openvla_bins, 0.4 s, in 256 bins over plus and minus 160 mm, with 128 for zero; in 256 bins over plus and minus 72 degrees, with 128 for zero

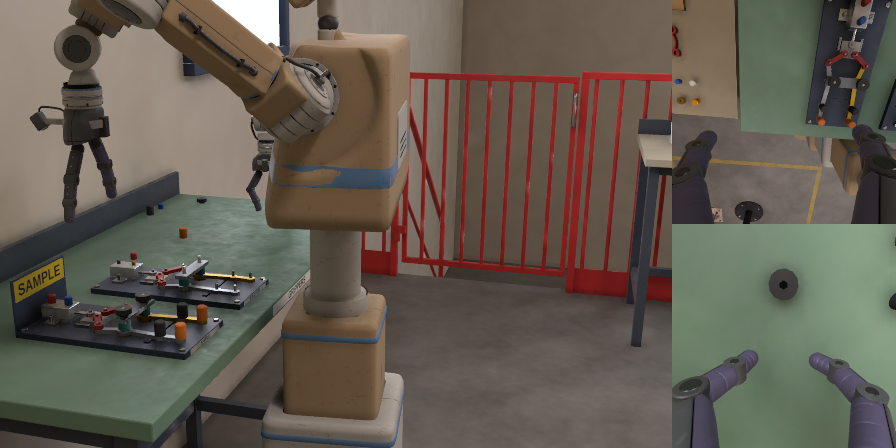R -176 -47 2235, 0 97 26, 97 6 -24, 49, tips 0 -33 146, 0 32 147. L -382 -36 1302, 0 96 27, 16 -27 95, 126, tips 0 75 146, 0 -74 147. Base. Camera 1472, 0 -96 -27

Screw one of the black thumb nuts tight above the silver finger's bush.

138 124 174 128 128 128 99 128 128 128 128 128 128 128 128 128 128 128 128 255 128 128 128 128 128 128 128 128 128
